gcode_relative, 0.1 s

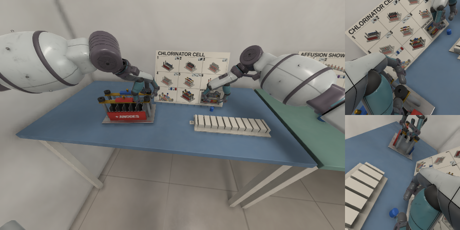R 834 15 56, 1 0 -100, -20 98 0, 19, tips 25 31 133, 25 86 135, 9 54 93. L 645 319 113, -1 0 -100, -100 9 1, 13, tips 12 -35 133, 38 -81 135, 9 -56 87. Camera 257 31 416, 71 28 -65, 37 -93 0

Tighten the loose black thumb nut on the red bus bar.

T2 G91 G1 X0.0 Y0.0 Z0.0 A0.0 B0.0 C0.0 S17.9
T2 M100 (thumb) 1.7 -0.4 0.1
T2 M100 (index) -1.6 0.6 0.1
